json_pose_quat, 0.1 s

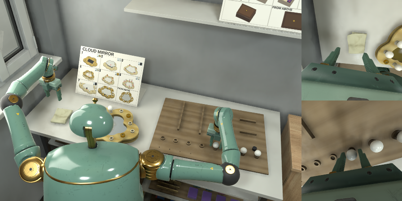R 365 -591 40, 0 0 -100, -44 -90 0, 39. L 674 269 141, 0 -1 -100, -46 -89 0, 70. Base. Camera -585 -162 1163, 76 -7 -65, -7 -100 2
{"right": {"position": [0.365, -0.591, 0.040], "rotation": [0.001, 0.974, -0.226, 0.000], "gripper": 0.039}, "left": {"position": [0.674, 0.269, 0.141], "rotation": [0.003, 0.971, -0.239, 0.001], "gripper": 0.070}, "base": [0.000, 0.000, 0.000]}

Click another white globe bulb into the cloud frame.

{"right": {"position": [0.366, -0.591, 0.039], "gripper": 0.034}}
